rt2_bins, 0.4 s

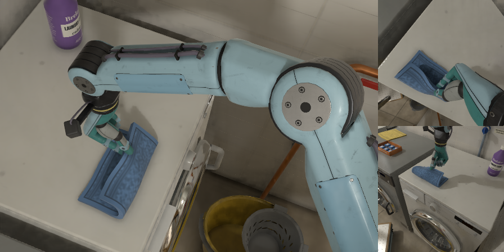R 809 147 928, -47 -46 -75, 53 53 -66, 0, tips 16 34 126, 17 50 125, 6 45 63, -10 43 56, -22 42 51. Camera 391 271 1754, 43 -29 -85, -41 -90 10

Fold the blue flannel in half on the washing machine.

0 142 142 101 123 132 126 255 128 128 128 128 128 128 128 128 128 128 128 128 128 128 128
